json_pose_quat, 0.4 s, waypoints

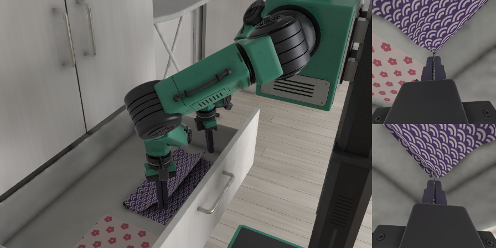R 341 -154 592, -10 -9 -99, 71 -71 -1, 2. L 348 164 592, -10 10 -99, -71 -71 0, 2. Camera -77 839 1369, 39 -75 -53, -89 -46 0
{"right": {"position": [0.341, -0.154, 0.592], "rotation": [0.024, 0.922, 0.382, -0.065], "gripper": 0.002}, "left": {"position": [0.348, 0.164, 0.592], "rotation": [0.026, -0.922, 0.382, 0.066], "gripper": 0.002}}

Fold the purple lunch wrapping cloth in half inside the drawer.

{"right": {"position": [0.328, -0.154, 0.556], "rotation": [0.024, 0.922, 0.382, -0.063], "gripper": 0.004}, "left": {"position": [0.337, 0.164, 0.556], "rotation": [0.026, -0.922, 0.382, 0.061]}}
